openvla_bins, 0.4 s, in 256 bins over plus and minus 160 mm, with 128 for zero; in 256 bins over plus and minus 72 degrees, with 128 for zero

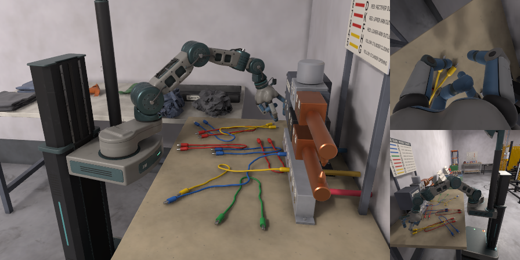R 369 -62 1566, 41 84 35, 5 37 -93, 25, tips 0 -22 157, 49 0 157, 0 22 157, 23 0 98. Base. Camera 601, -2 -93 -38

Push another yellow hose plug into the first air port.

119 132 122 128 130 123 40 128 128 128 128 128 128 128 128 128 128 128 128 128 128 128
